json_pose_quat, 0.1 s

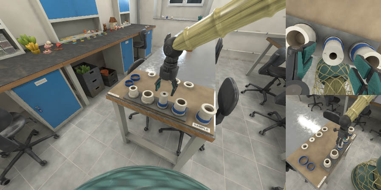R 602 -121 1024, 1 0 -100, -46 -89 -1, 79. Base. Camera 134 1 1400, 74 1 -67, 2 -100 0
{"arm": {"position": [0.602, -0.121, 1.024], "rotation": [0.003, -0.972, 0.234, -0.003], "gripper": 0.079}, "base": [0.000, 0.000, 0.000]}

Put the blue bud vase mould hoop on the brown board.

{"arm": {"position": [0.603, -0.121, 1.012], "rotation": [0.002, -0.972, 0.235, -0.002]}}
